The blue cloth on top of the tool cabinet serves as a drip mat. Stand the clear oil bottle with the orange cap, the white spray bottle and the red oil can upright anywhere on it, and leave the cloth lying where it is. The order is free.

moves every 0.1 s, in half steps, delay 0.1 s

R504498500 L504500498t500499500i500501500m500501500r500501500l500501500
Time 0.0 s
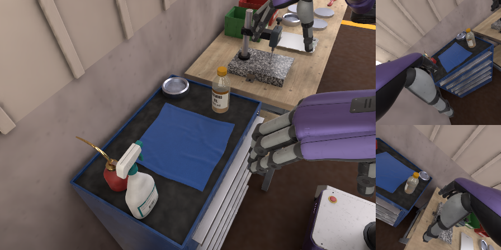C548 R580632471500600500413500549168t526482716i537682718m507683719r478684713l451681680e685627520 L556615322500600500587500451168t526518716i537318718m507317719r478316713l451319680e597609204

L492496500t500491501i500509501m500509500r500509500l500506504e481508523
L474494503t500488501i500514501m500512500r500512500l500508504e479494523
L446490506t500485501i500513500m500512500r500512500e470500535
L421488514t500487500i500511500m500512500r500512500
L405488518t500487500i500512500m500512500r500512500l500501501
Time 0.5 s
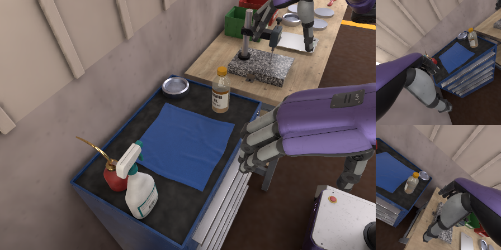C548 R580632471500600500413500549168t526482716i537682718m507683719r478684713l451681680e685627520 L548614324501600498587498451144t527502718i537334719m507331719r478330713l451328684e595607205

L397488521t500488500i500512500m500512500r500512500l500501501
L397486521t500487500i500512500m500512500r500512500l501504502
L397486521t500489500i500512500m500512500r500512500l501509504
L395488521t500490500i500512500m500512500r500512500l500510504
L395494519t500491500i500512500m500512500r500512500l500510504
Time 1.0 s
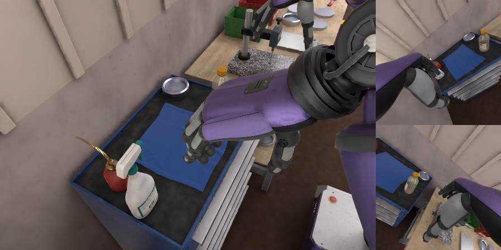C548 R580632471500600500413500549168t526482716i537682718m507683719r478684713l451681680e685627520 L519611330504600499586496450104t527483718i537355719m507351719r478351713l452335688e583610222

L395500519t500491500i500512500m500512500r500512500l500509503
L397504521t500491500i500512500m500512500r500512500l500513501
L397510521t500491500i500505500m500510500r500510500l500513500
L397514521t500492500i500503500m500505500r500505500l500510499
L395518521t500499500i500503500m500501500r500503500l500512500
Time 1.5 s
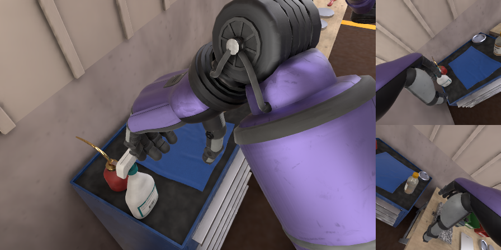C548 R580632471500600500413500549168t526482716i537682718m507683719r478684713l451681680e685627520 L489612336505600498586495450072t526468718i537370719m507370719r478370713l452355691e574609239

L397518519t501488498i500510499m500504499r500501500l500511500
L401518518503496512500t500499500i500501500m500501500l500506500
L403516518t500487498i500505499m500505499l500503500
L419514516t499504501i500495500m500499500
L442510511
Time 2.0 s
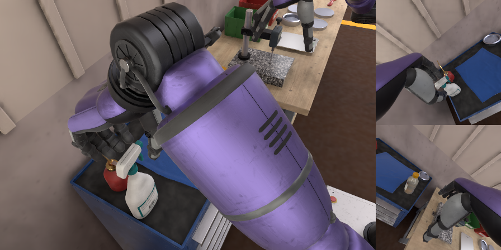C548 R580632471500600500413500549168t526482716i537682718m507683719r478684713l451681680e685627520 L462617342506600499586494450056t527457716i536377719m507374719r478371713l452367691e567605257

L470504505m500498501
L492500500
hold
hold
L504502498t500499500m500501500r500501500l500501500
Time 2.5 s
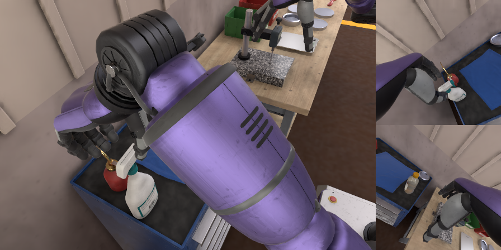C548 R580632471500600500413500549168t526482716i537682718m507683719r478684713l451681680e685627520 L455618343501600499587499451066t526464718i537372719m507372719r478371713l452368691e566605261

L502514498502500502500i500501501
L502526498t500495500i500503501m500504500r500504500l500504500
L504540498502498502500i500505500m500505500r500505500l500505500
L502546498t500496499i500503499m500502499r500507500l500506500
L502540498t501485497i500508498m500504499r500506500l500506500
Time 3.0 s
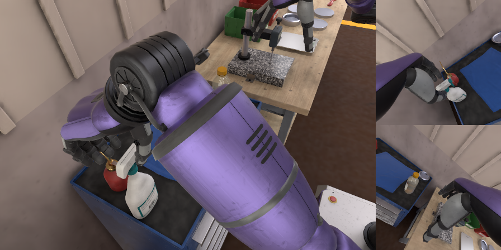C548 R580632471500600500413500549168t526482716i537682718m507683719r478684713l451681680e685627520 L455625343498600500588502452057t526460718i536376720m507377719r478376713l452372691e568610258

L502528500t500494500i500508500m500507500r500506500l500506500
L504514500t500493501i500509501m500511501r500512500l500512500
L504502498t500495502i500509501m500511501r500512500l500512500
Lt500492501i500512500m500512500r500512500l501512500
Lt500490500i500513500m500513500r500511500l501512500
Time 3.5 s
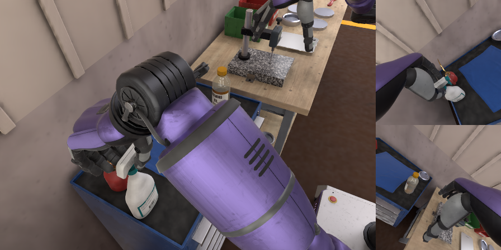C548 R580632471500600500413500549168t526482716i537682718m507683719r478684713l451681680e685627520 L455631343498600500588502452031t527447718i536389720m507390720r478392713l451388691e569614256

Lt500489500i500511500m500506500r500505500l500505500
Lt500495498i500503499m500501499r500504500l500503500
Lt501481493i500508496m500504497l500501500
L504498500t503469488i499516493m500508495
L504480500t503465487i499519493m500510496r500505498
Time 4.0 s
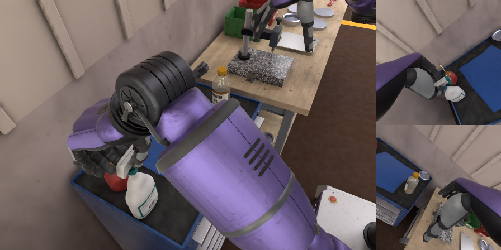C548 R580632471500600500413500549168t526482716i537682718m507683719r478684713l451681680e685627520 L455631343498600500588502452019t527441717i537396720m507396719r478400713l452397691e569613256

L504464498i499520493m501511496l500501500
L504448498t503466488r501505498
L506444500l500501500
L504460500m500511495
hold
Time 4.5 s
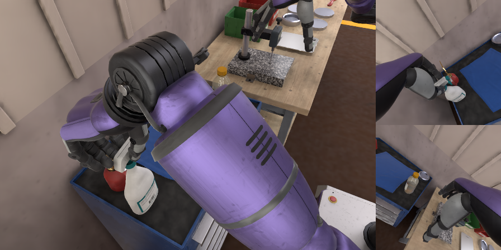C548 R580632471500600500413500549168t526482716i537682718m507683719r478684713l451681680e685627520 L455622343499600501588502452017t528440717i537396720m508396720r478402712l452398691e568610258

hold
hold
hold
L506488500
L506490500
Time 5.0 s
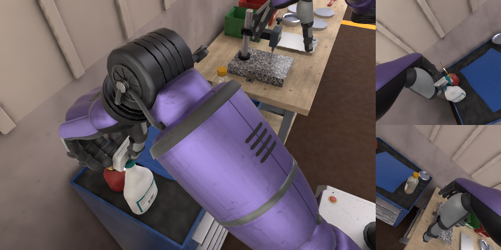C548 R580632471500600500413500549168t526482716i537682718m507683719r478684713l451681680e685627520 L455622343499600501588502452017t528440717i537396720m507396719r478402712l452398691e568609258

L508488500
L508488500
hold
hold
hold
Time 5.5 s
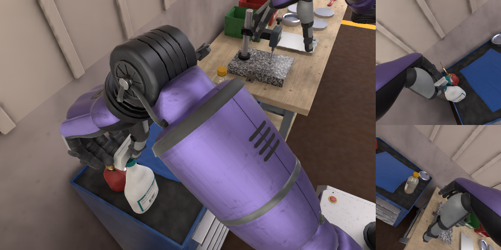C548 R580632471500600500413500549168t526482716i537682718m507683719r478684713l451681680e685627520 L455621343498600501588502452017t528440717i537396720m507396719r478402712l452398691e568609258

L504492498
L508490502
L519490513t501466488i498521492r500502499
L531492529
L546492546
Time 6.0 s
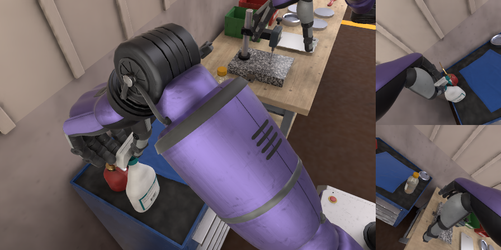C548 R580632471500600500413500549168t526482716i537682718m507683719r478684713l451681680e685627520 L457621345498600501588502452017t527440717i537396720m507396719r478402712l452398691e568609258

L559492559498502498500
L567492567
L569490573
L571490573
L569494573500502494500
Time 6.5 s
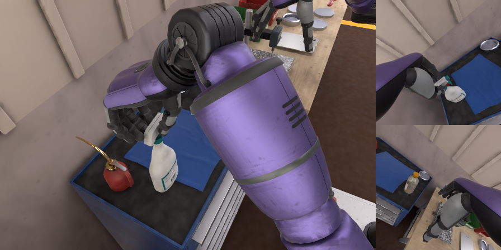C548 R580632471500600500413500549168t526482716i537682718m507683719r478684713l451681680e685627520 L473621363497600501588503452017t527440717i537396720m507396719r478402712l452398691e568614262

L567504569
L561514561
L542522542e496510540
L525526523
L512522507500502496500
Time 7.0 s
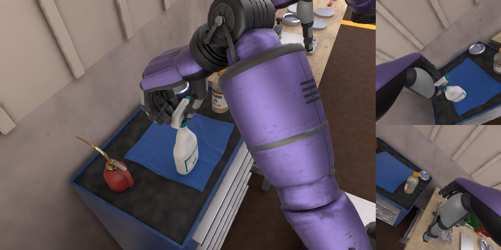C548 R580632472500600500413500549168t526482716i537682718m507683719r478684713l451681680e685627520 L488626378498600500588501452017t527440717i537396720m507396719r478402712l452398691e567618269

L506514502
hold
hold
L504494498
hold
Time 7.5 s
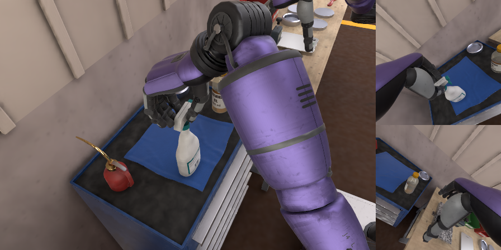C548 R580632471500600500413500549168t526482716i537682718m507683719r478684713l451681680e685627520 L489629379500600500587500451017t527440717i537396720m507396719r478402712l452398691e568620270

hold
L504492498t500470489i499520493
L504496500t500486496i500509497m500505498r500501500
L504494500t500501500i500499500m500499500r500499500
L504490498t500502500i500498500m500498500r500498500l500498500
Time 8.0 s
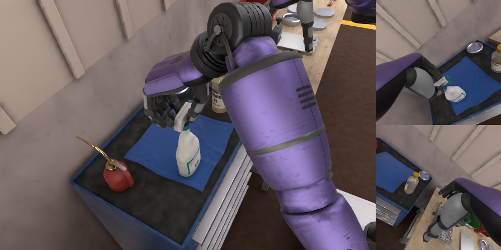C548 R580632471500600500413500549168t526482716i537682718m507683719r478684713l451681680e685627520 L489630379500600500587500451019t527441717i537396720m507396720r478402712l452398691e568620269

L502476498t500502500i500497500m500497500r500497500l500496500
L500458498t500499500i500500499m500500499r500499500l500499500
L494436496500496500500t500502500i500498500m500498500r500497500l500497500
L480424493500490500500t500504500i500496500m500496500r500490500l500491500
L453440486502480500500t499512500i500488500m500487500r500481501l499482500
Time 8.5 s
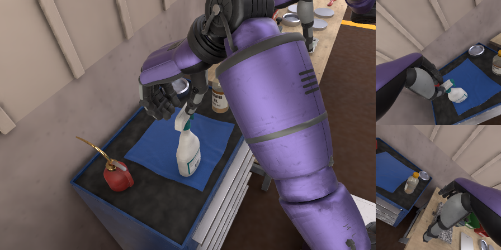C548 R580632471500600500413500549168t526482716i537682718m507683719r478684713l451681680e685627520 L487619378500600500588500453025t527444718i537392719m507393719r478398712l452394691e567615272

L431472481502470498500t499503500i500497500m500496500r500492501l500492500
L419508478504464500500t500508500i500492500m500492500r500490500l500490500
L417528478504464502500t500503500i500497500m500497500r500496500l501496500
L419538476502464506500t500512500i500488500m500489500r500488500l500488500
L419536476502462508500t500503500i500498500m500498500r500498500l500498500
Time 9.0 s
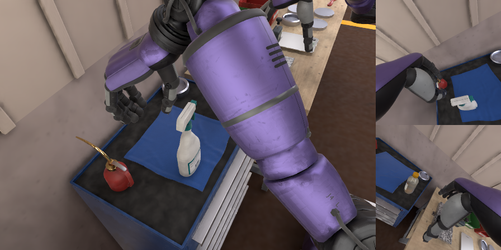C548 R580632471500600500413500549168t526482716i537682718m507683719r478684713l451681680e685627520 L467617374505600503598496480047t526454718i537381719m507381719r478380713l452377691e564607281

L419538478502462508500t500509500i500492500m500491500r500492500l500492500e498490548
L419540478502464508500t500503500i500497500m500497500r500497500l500497500
L419540476502464510500t500511500i500489500m500489500r500489500l500489500
L421540475503462512500t500503500i500498500m500498500r500497500l500497500
L427544477501464512500t500510500i500491500m500491500r500491500l500491500
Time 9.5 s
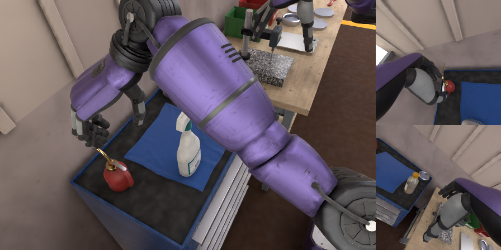C548 R580632471500600500413500549168t526482716i537682718m507683719r478684713l451681680e685627520 L444627368504600507599495514071t526467718i537369720m507369719r478368713l452364691e563602292

L435546481501468512500t500503500i500498500m500498500r500498500l500498500
L455544486499476512500t500511500i500490500m500490500r500490500l500490500
L479536489499486514500t500516500i500484500m500484500r500484500l500485500
L496520492t500518500i500482500m500482500r500482500l501487500
hold
